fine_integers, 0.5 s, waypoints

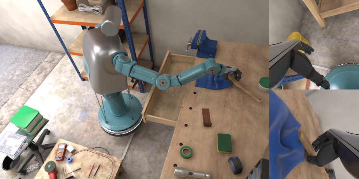R 679 -651 927, 21 -39 -89, 98 9 19, 23, tips 14 29 124, 21 65 126, 4 68 125. L 244 -47 536, -29 0 -96, -96 0 29, 96, tips 15 12 123, 21 -106 124, 4 -106 125. Camera -52 -1260 1960, 13 64 -76, 90 -39 -17
67852,-65096,92732,18536,19557,-2005,2271,1409,2866,12379,2142,6492,12572,448,6780,12472,24442,-4709,53600,20636,-20661,-3006,9600,1516,1194,12311,2122,-10562,12426,409,-10615,12531

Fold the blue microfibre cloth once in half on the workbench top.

67319,-67554,92636,22053,15901,-3222,838,1764,5557,11384,2005,4321,11774,473,5903,12173,24433,-4713,53640,20687,-20691,-2979,9600,1516,1193,12311,2122,-10561,12426,409,-10615,12531
